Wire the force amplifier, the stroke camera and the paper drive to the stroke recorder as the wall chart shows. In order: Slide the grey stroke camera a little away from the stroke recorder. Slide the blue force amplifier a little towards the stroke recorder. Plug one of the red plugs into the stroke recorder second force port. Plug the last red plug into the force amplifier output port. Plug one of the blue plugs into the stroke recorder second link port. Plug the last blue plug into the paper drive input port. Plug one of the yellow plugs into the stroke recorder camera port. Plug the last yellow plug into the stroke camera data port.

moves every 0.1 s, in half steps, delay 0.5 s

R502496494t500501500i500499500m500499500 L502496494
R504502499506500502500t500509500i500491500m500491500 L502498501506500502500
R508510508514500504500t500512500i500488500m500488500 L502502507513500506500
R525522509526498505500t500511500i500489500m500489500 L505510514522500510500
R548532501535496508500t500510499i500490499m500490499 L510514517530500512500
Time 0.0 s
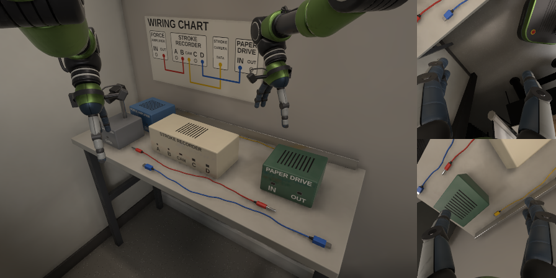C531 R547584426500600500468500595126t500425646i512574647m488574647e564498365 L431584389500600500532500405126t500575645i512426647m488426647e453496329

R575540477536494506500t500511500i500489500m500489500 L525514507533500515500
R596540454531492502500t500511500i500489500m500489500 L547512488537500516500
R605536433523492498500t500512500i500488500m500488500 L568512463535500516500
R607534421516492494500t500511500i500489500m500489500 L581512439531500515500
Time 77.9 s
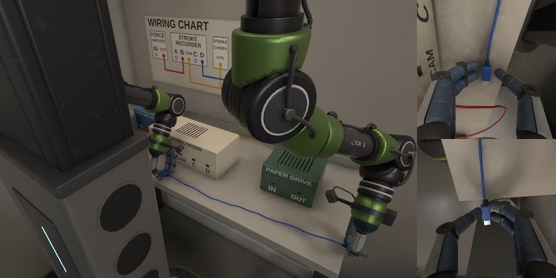C531 R582631344500600499555501583010t500485644i512512646m488512646e520534334 L460637422500600500450500413028t500523645i512479646m488479646e419533386

Lt500495500i500504500m500504500
Lt500495500i500504500m500504500
Lt500499500i500501500m500501500
Lt500490496i500507497m500506497
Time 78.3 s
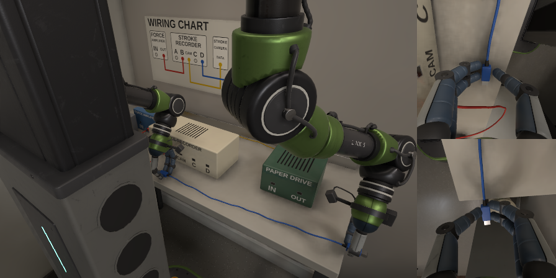C531 R582631344500600499555501583010t500485644i512512646m488512646e520534334 L460637422500600499450499413020t500520645i512483646m488483646e419533386

Lt500481491i500514494m500513494
Lt500475487i500518491m500518491
Lt500477488
Lt500478489
hold
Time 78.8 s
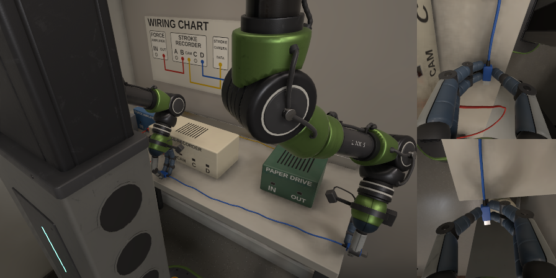C531 R582631344500600499555501583010t500485644i512512646m488512646e520534334 L460636422500600499450499413014t500517646i512487647m488487647e420533386

hold
R495486504502494499500 L503498498500508500500
R490474510502486499500 L508492494500518500500
R479472519501474502500 L514484492500532500500
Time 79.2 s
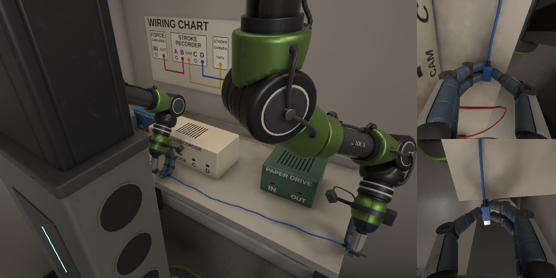C531 R582631344500600499555501583010t500485644i512512646m488512646e520534334 L460637423500600500450500413010t500515644i512488646m488488645e420533386

R470480526501464502500 L518476491499540498500
R466488532501458502500 L520474490499546498500
R465494533501456502500 L523472490499548498500
R466498534501454502500 L524476489499548498500
R464500536503454500500 L524478489499548498500
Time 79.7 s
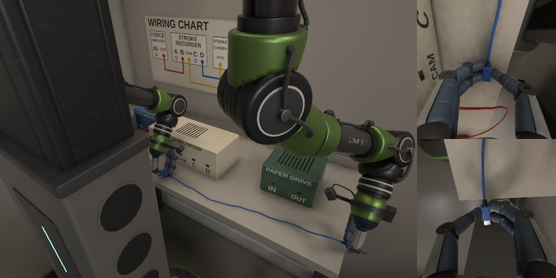C531 R581629345500600500552500586010t500485644i512512646m488512646e519534334 L461636422500600500445500416010t500515644i512488646m488488645e419533386

R464500536503454500500 L527482489500548497500
R464498536503454500500 L527484489502548499500
R465500533503454500500 L529486488502548499500
R464500536503454500500 L527488486500548500500
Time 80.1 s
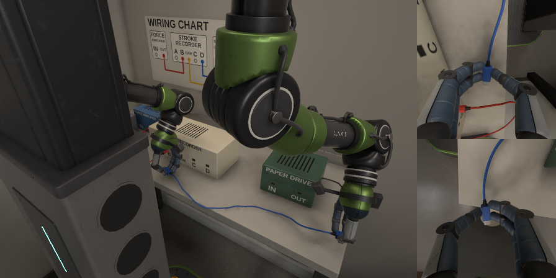C531 R577627350499600500533500594010t500485644i512512646m488512646e514534331 L464633421501600499428500431010t500515644i512488646m488488645e418533388

R464500536503454500500 L530492487499548498500
R464500536503454500500 L530494487499548498500
R466500534503454500500 L530496487500548497500
R466500534503454500500 L530496487500548497500
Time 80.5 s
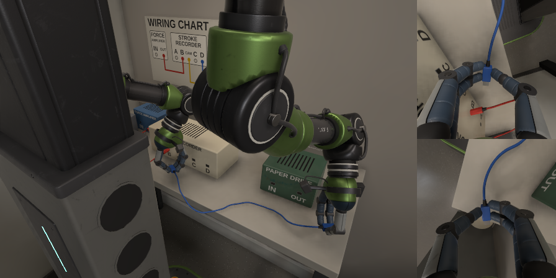C531 R570627357499600501504500600010t500485644i512512646m488512646e511533327 L469629419501600499410501456010t500515644i512488646m488488645e417533390

R465500533503454500500 L532498485500548497500
R464500536503454500500 L532498485500548497500
R464500536503454500500 L533500487500548497500
R464500536504454502500t500521491i500480490 L533500487502546499500
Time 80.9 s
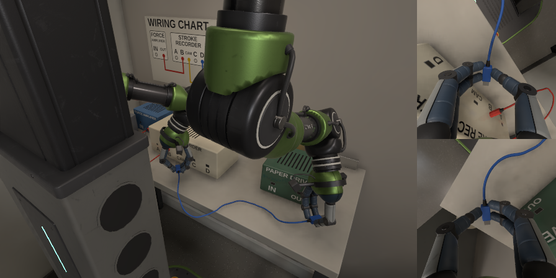C531 R565627363499600501478499597010t500485644i512512646m488512646e510533322 L474628417502600499402501482010t500515644i512488646m488488645e418533393

R465500533504454502500 L532500485502546499500
R466500534503456500500 L533502484502548499500
R466500534503454500500 L532502485500548497500
R464500536503456500500 L532500485500548497500
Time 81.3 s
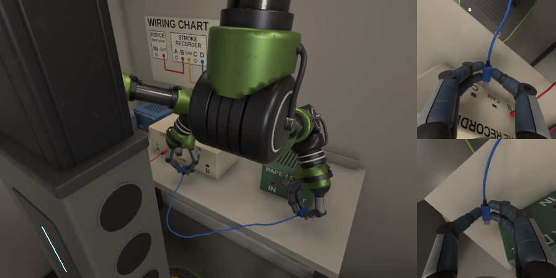C531 R559627369498600502453498588010t500485644i512512646m488512646e511532318 L479627414503600498401503510010t500515644i512488646m488488645e419534395

R468500530503460500500 L529500488500542497500
R474500525503468500500 L523500490502534499500
R484500515503478500500 L515500493502522499500
hold
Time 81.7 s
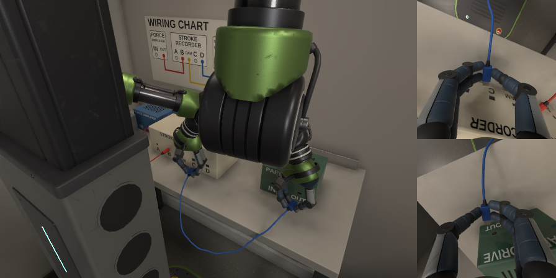C531 R554627374497600502434496575010t500485644i512512646m488512646e513532315 L484628412503600498406503533010t500515644i512488646m488488645e422534397

hold
hold
hold
hold
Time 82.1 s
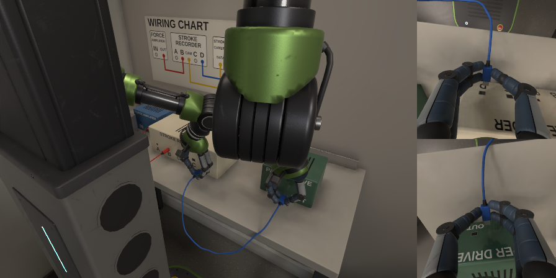C531 R549627380497600503417496556010t500485644i512512646m488512646e515532314 L489628410503600498418504557010t500515644i512488646m488488645e424534398

hold
hold
hold
hold
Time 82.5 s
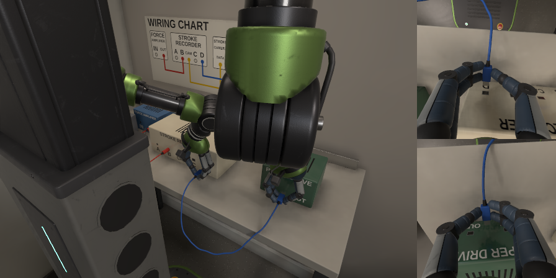C531 R548627380496600503416495553010t500485644i512512646m488512646e516532314 L490628410503600498420504560010t500515644i512488646m488488645e424534398

hold
hold
L502498506
L506498511
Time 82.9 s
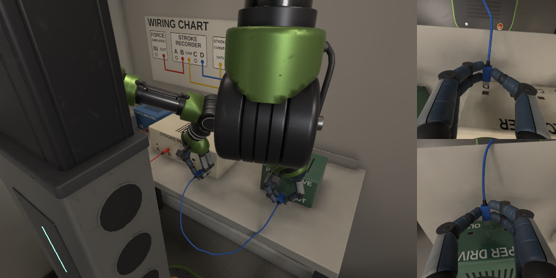C531 R548627380496600503416495553010t500485644i512512646m488512646e516532314 L490628410504600498420504560010t500515644i512488646m488488645e424534398

L510498515499500498500
L510498515
L510498515
L511498517
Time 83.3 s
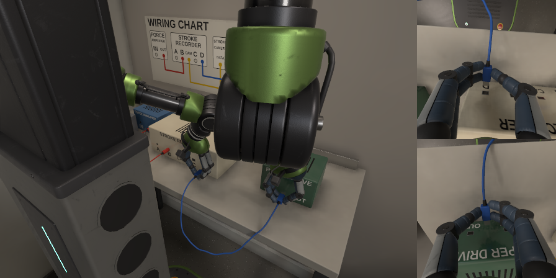C531 R548627380496600503416495553010t500485644i512512646m488512646e516532314 L490628410504600498420504560010t500515644i512488646m488488645e424534398

L511498517t500479491i500518492m500518492
L511498514
L507498509
hold
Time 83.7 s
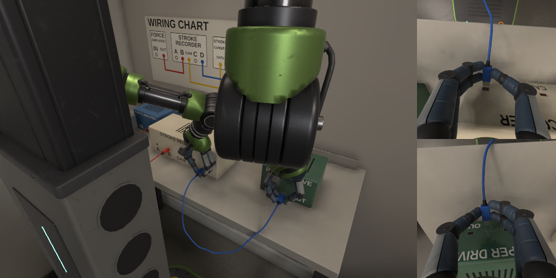C531 R548627380496600503416495553010t500485644i512512646m488512646e516532314 L492628412504600497420505560010t500515644i512488646m488488645e425534398

hold
hold
L506500508
L510500513
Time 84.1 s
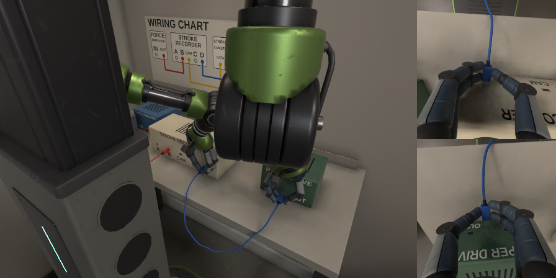C531 R548627380496600503416495553010t500485644i512512646m488512646e516532314 L493627415504600497420505560010t500515644i512488646m488488645e427534398

L515500516
L515498516
L518498519
L519498521
L518500519
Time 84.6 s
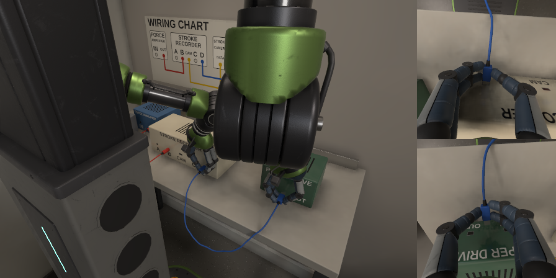C531 R548627380496600503416495553010t500485644i512512646m488512646e516532314 L493627415504600497420505560010t500515644i512488646m488488646e428534398

L515500516500500500500t500478488m500517492
L509498508
L503498500
L499500496
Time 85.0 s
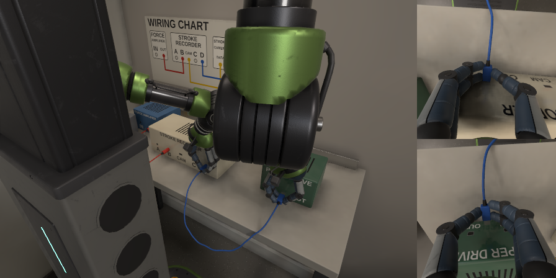C531 R548627380496600504416495553010t500485644i512512646m488512646e516532314 L494627417503600497420505560010t500515644i512488646m488488646e430534398

L495500491
L494500489
hold
hold
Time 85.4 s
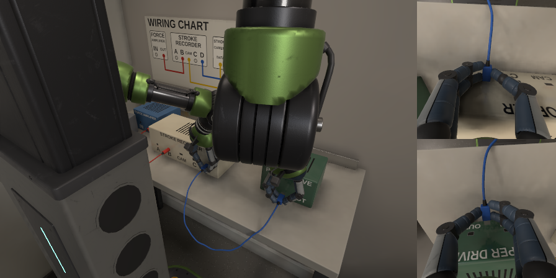C531 R548627380496600504416495553010t500485644i512512646m488512646e516532313 L495627417504600498421504561010t500515644i512488646m488488646e430534398

hold
L498498497500500500500
hold
hold
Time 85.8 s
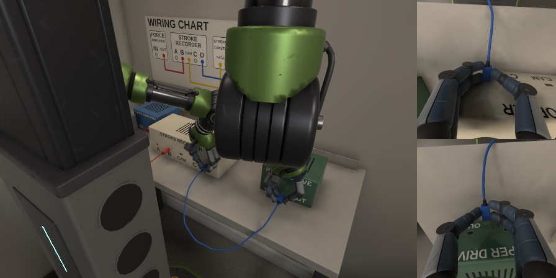C531 R548627381496600503416495553010t500485644i512512646m488512646e516532314 L495627417504600498420505560010t500515644i512488646m488488645e429534398

hold
L499500498500500500500
hold
hold
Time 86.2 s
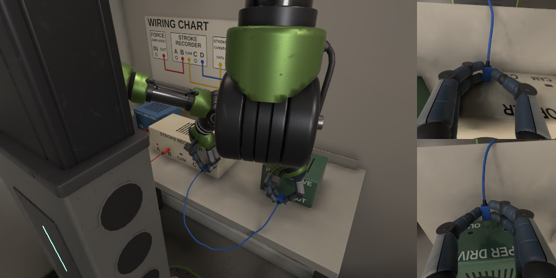C531 R548627381496600503416495553010t500485644i512512646m488512646e516532314 L495627417504600498420505560010t500515644i512488646m488488645e429534398

hold
hold
hold
hold
hold
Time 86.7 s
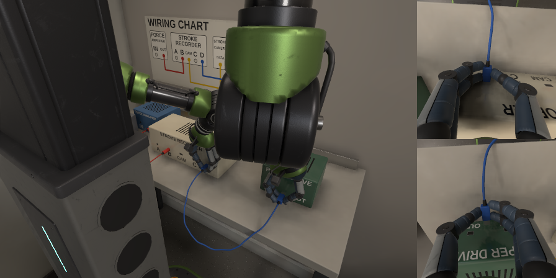C531 R548627380496600503416495553010t500485644i512512646m488512646e516532314 L495627417504600498420505560010t500515644i512488646m488488645e429534398

Lt500482492i500515494m500514494
L496498495t500493497i500506498m500505498
L495498494t500501500i500499500m500499500
L494498492498500501500t500502500i500498500m500498500
L495500494t500503500i500497500m500497500
Lt500503500i500496500m500496500
Lt500505500i500494500m500494500
Lt500503501i500494500m500494500
Lt500503501
hold
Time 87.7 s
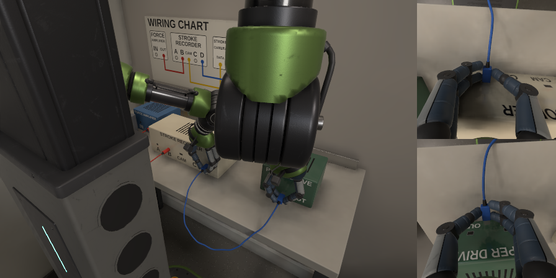C531 R548627380496600503416495553010t500485644i512512646m488512646e516532314 L495627416504600498420505560015t500517644i512486646m488486646e429534398

Lm500499501
L499498498
L499496498
L498474497
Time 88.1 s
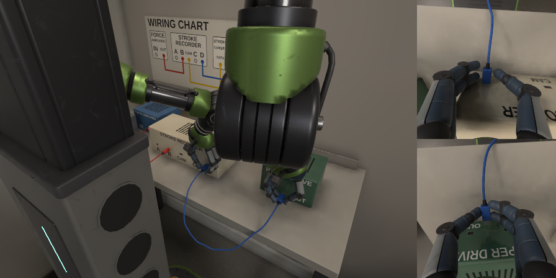C531 R548627380496600503416495553010t500485644i512512646m488512646e516532314 L495627416504600497420504560024t500521644i512481646m488481646e429534398

L495446494t500498501i500503501m500504500
L495410494t500496501i500504501m500505500
L499382496500502497500i500505500m500505500
L520374502500502490500t500497500i500502500m500501500
L546378507500504480500t500493497i500506498m500505498
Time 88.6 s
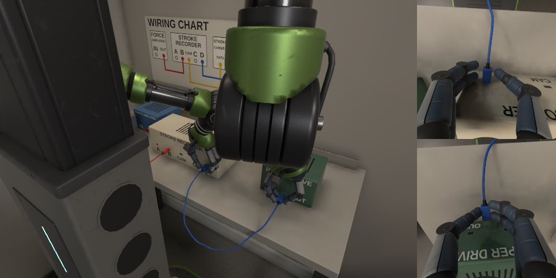C531 R548627380496600503416495553010t500485644i512512646m488512646e516532314 L495627416504600497420505560027t500523645i512478646m488478647e429534398

L575394512499496473500t500497500i500503500m500502500
L597412513495488468500t500495499i500504499m500504499
L605438514489476470500t500491497i500507498m500507498
L604460513483468472500t500501500i500499500m500500501
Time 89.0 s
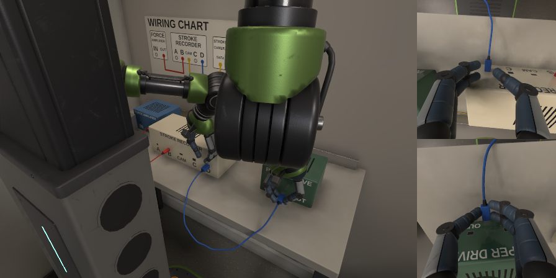C531 R548627380496600503416495553010t500485644i512512646m488512646e516532314 L495612415505600497420505560020t500519646i512482647m488483647e424534397

L599478509480462478500m500498501
L592488507478460482500t500506502
L585494505476460486500
L579496504473460488500
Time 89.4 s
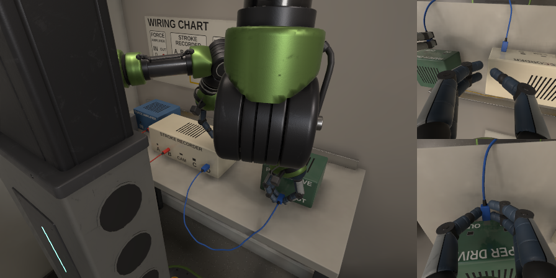C531 R548627380496600503416495553010t500485644i512512646m488512646e516532314 L507595417520598496420518557011t500514645i512486646m488486646e424534397

L575498502473460491500
L572498502472460494500
L573500499470462498500
L572506497468462502500
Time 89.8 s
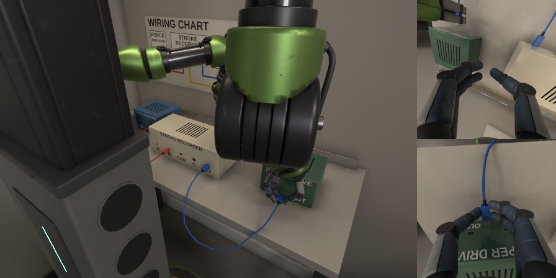C531 R548627380496600503416495553010t500485644i512512646m488512646e516532314 L524592418533594491413534537013t500515645i512485646m488486646e435534399

L575516495469468509500
L581530493471472512500
L596544496480482510500
R494498502 L606556498489490506500
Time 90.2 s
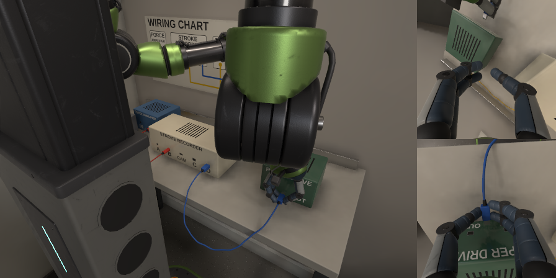C531 R548627380496600503416495553010t500485644i512512646m488512646e516532314 L537592419540590485410542510014t500516645i512485646m488485647e446533402

R469498519 L596556499494496502500
R442498536498502501500 L571550500
R443498534 L543544499
R462498522 L520542500502500499500
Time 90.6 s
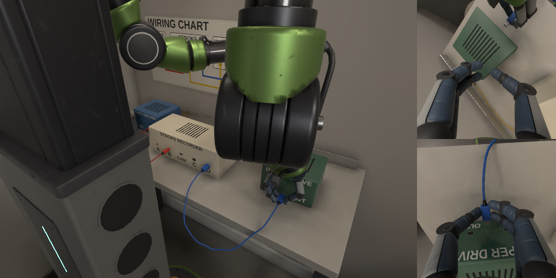C531 R548627380496600503416495553010t500485644i512512646m488512646e516532314 L550595418539589477408537486014t500516645i512485646m488485647e460529407

L506536501
R491498502500500500500 L500528500
L497520500
L496518498t500501501
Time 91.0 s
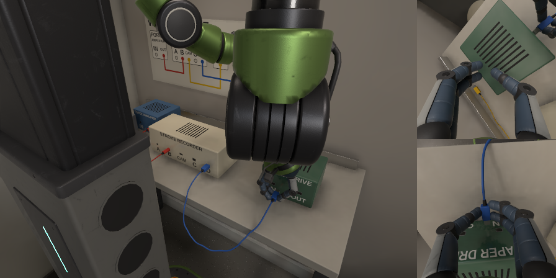C531 R543627384496600503416495554010t500485644i512512646m488512646e518532315 L566604418538589474408534482014t500516645i512485646m488485647e481518412

Lt500503502
Lt500505503
Lt500508504
Lt500510504
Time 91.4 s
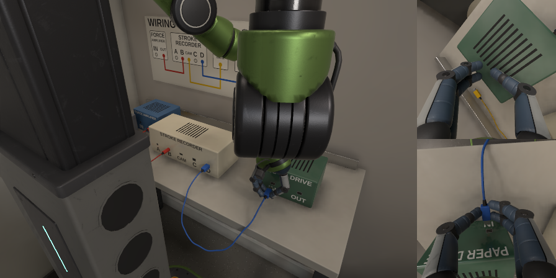C531 R540627386496600503416495554010t500485644i512512646m488512646e520533317 L568610418538589475408535482012t500514644i512485646m488485647e490512414

Lt500511505
Lt500512505
Lt500513505
Lt500514505
R503500500 Lt500515506
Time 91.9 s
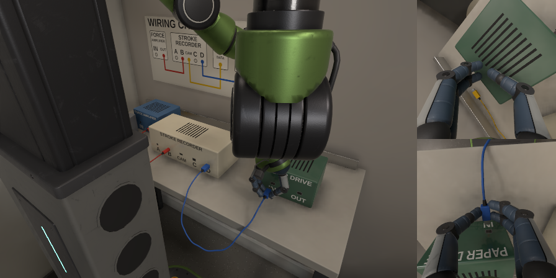C531 R540627386496600503416495554010t500485644i512512646m488512646e520533317 L567611418538589475408534482008t500510643i512485646m488485647e492509415

Lt500516506
Lt500517506
R501500502
Lt500517505
Lt500518505
hold
R501498504 Lt500519506
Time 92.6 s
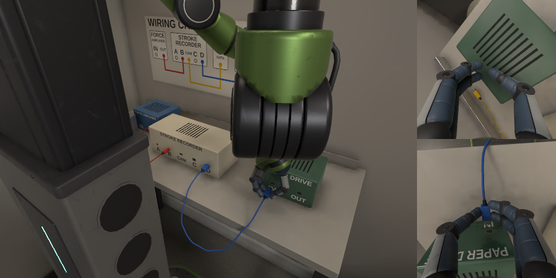C531 R540627386496600503416495554010t500485644i512512646m488512646e519533317 L568610418538589475408534482010t500512644i512485646m488485647e493509415

R505498509
R507500515 Lt500519506
R509500518 Lt500519505
R509500521 Lt500520505
R509500521
R510500520 Lt500520505
R511500517 Lt500521505
